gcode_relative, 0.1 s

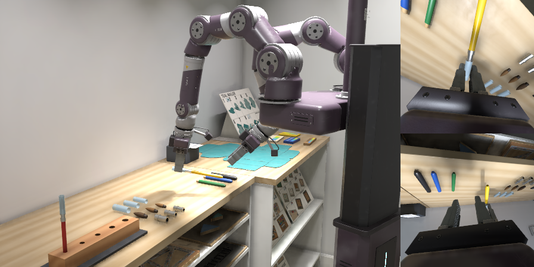R 365 68 982, 54 45 -71, -64 77 0, 36. L 461 241 962, 19 2 -98, -68 72 -11, 15. Base. Camera -739 1174 1396, 74 -64 -20, -65 -76 0

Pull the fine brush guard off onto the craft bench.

T1 G91 G1 X0.3 Y0.0 Z-0.1
T2 G91 G1 X6.9 Y-13.0 Z-5.0 A-0.3 B2.3 C-0.7 S10.4
